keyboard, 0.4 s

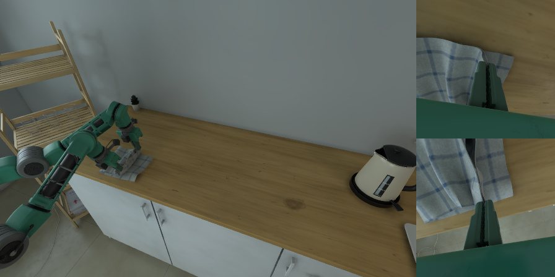R -425 736 676, 24 94 25, 92 -14 -36, 2. L -379 740 821, 16 99 4, 92 -13 -37, 3. Base. Camera 1655, -2 63 77, 100 3 0

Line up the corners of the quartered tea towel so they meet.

R> d20 f23 s8 j7 x2 L> d19 f21 s7 i2 j6 x3
